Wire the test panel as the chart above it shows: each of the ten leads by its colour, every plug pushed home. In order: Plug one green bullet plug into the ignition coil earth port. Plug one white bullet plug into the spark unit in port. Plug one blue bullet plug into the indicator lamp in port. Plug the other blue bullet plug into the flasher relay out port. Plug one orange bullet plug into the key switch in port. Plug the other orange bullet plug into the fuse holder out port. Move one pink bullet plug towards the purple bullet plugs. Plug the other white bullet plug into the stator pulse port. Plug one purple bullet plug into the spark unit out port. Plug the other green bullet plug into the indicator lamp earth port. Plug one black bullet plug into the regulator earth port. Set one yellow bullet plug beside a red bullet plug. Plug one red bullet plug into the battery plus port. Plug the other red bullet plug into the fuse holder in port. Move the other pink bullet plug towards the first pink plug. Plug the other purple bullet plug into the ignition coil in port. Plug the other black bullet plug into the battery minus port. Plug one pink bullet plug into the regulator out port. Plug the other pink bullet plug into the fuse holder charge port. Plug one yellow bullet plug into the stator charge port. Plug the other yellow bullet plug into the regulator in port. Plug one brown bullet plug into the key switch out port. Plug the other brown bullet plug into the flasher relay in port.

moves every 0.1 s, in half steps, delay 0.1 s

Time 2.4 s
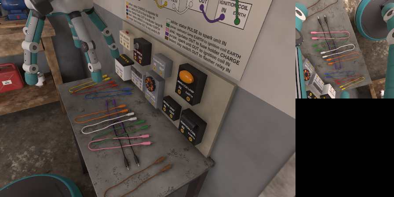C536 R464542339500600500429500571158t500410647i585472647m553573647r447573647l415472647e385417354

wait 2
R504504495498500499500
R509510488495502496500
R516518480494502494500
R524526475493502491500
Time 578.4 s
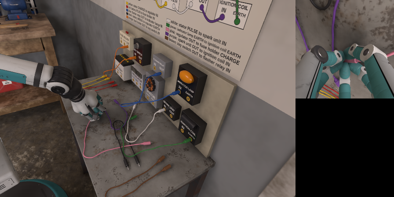C536 R453633402529587541407515533010t500488645i513492646m506514646r494509644l489496644e343547348

R500468500505510504500t500491501i510501500m508505500r494509501l490497501
R502472501507518509500t500489501i514499500m510508500r493510501l489497501
R501478503508526513500t500491500i514498499m510509499r494508500l491497500
R502484505509530516500t500494500i507498500m504505500
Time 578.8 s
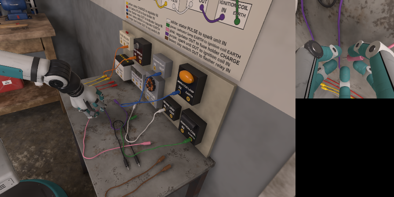C536 R453627402529586541410511541031t500477647i523493646m514520646r487518646l479493646e341547347

R504488506511532517500i501499500m500501500
R504490506511532517500i498500501m498499501
R504490506512532515500
R504490506512532515500i498500500
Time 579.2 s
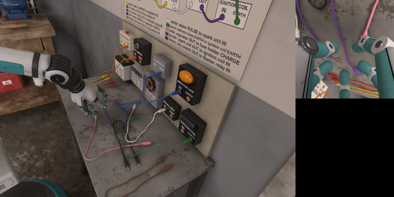C536 R454624404528587541421497562042t500471647i529491646m518524646r483523646l473491646e342547347

R504490506509532516500
R502490505509532516500
R502490505512530515500
R503490503512530515500
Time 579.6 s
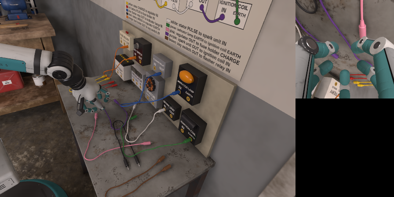C536 R455622405528587541440483578042t500471647i528491647m517524647r483523646l473491646e343547347

R503490503511532517500
R502488505510532514500
R502488505510532514500
R502488505512532515500
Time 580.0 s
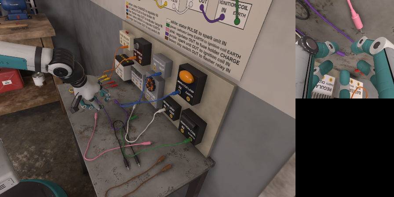C536 R455620406528587541463470588042t500471647i528491647m517524647r483523646l473491646e343547348

R502488505511530517500
R502490505511530517500
R502490505511532517500
R507492505511532517500
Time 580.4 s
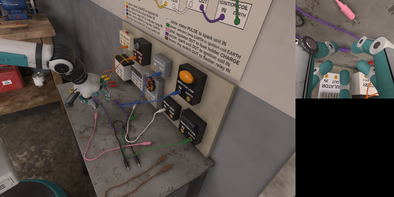C536 R456618408528587542489460591042t500471647i528491647m517524647r483523646l473491646e344547348

R511494504511530517500
R513496505513528517500
R512496507513530517500
R512496507513530517500
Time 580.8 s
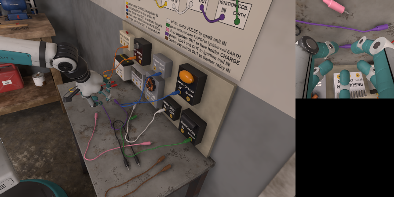C536 R458616409526587543516452586042t500471647i528491647m517524647r483523646l473491646e347547349

R512498507513530517500
R512498507511530517500
R512496507511530517500
R513496505513530517500
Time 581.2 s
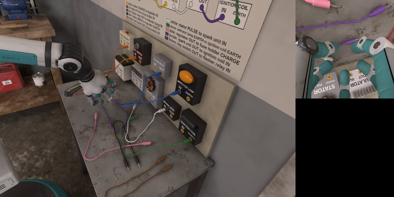C536 R461616411525586545542449575042t500471647i528491647m517524647r483523646l473491646e350547350

R513494505514530516500
R512494507514528516500
R512496507513528517500
R512498507513530517500
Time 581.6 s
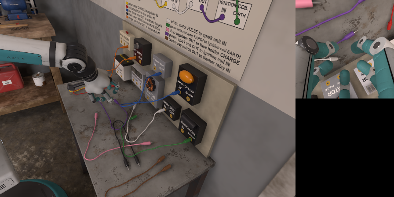C536 R464615413524585548564449558042t500471647i528491647m517523647r483523646l473491646e353547351

R511496506513530517500
R511496506513530517500
R513498505513530517500
R516498504512528519500
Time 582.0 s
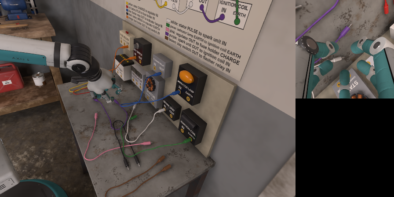C536 R466615414524583550581455536042t500471647i528491647m517523647r483523646l473491646e356547352

R518498502512528519500
R521502501512528521500
R523506500513526522500
R528506499513526522500
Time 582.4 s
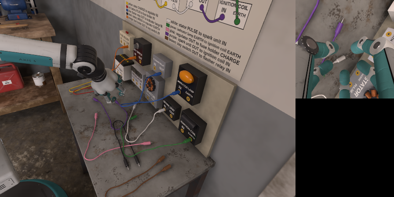C536 R470615415523582552593466513042t500471647i528491647m517523647r483523646l473491646e360548353

R528508499513526522500
R525506501513524522500
R526506499513524524500
R528506499513526524500
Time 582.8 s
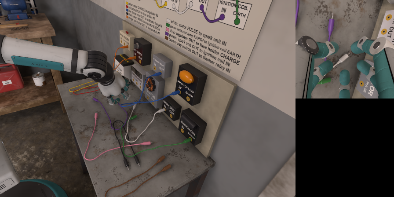C536 R476617416519580557598482492042t500471647i528491647m517523647r483523646l473491646e367549354

R527506501513526522500
R525506501513526522500
R529510498513526522500
R530518498512522521500
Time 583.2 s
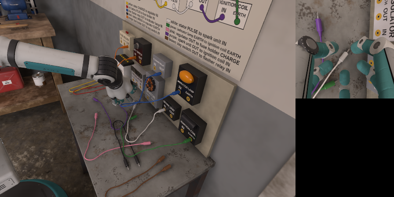C536 R482618416517578561596502472042t500471647i528491647m517523647r483523646l473491646e374551355

R532522499510518520500
R526520499509514516500
R516512497507510511500
R507504498
